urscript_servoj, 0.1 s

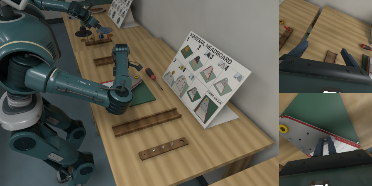R joints 66 28 -76 104 -109 97 96, 418 -77 891, -1 1 -100, -41 -91 0, 16. L joints 62 89 -63 134 -129 65 62, 446 365 1030, 70 11 -71, 15 -99 0, 110. Torso joints 405. Base. Camera 168 -885 1541, 30 71 -63, 92 -39 0
servoj([1.1508, 0.4846, -1.3235, 1.8120, -1.9091, 1.6935, 1.6781]) # right
rq_move(219) # right
servoj([1.0907, 1.5610, -1.0966, 2.3380, -2.2489, 1.1335, 1.0842]) # left
rq_move(1) # left
set_torso([0.405])
set_base([0.000, 0.000, 0.0000])

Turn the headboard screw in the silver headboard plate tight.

servoj([1.1898, 0.4936, -1.3715, 1.8158, -1.8795, 1.6568, 1.1777]) # right
set_base([0.000, 0.000, 0.0001])
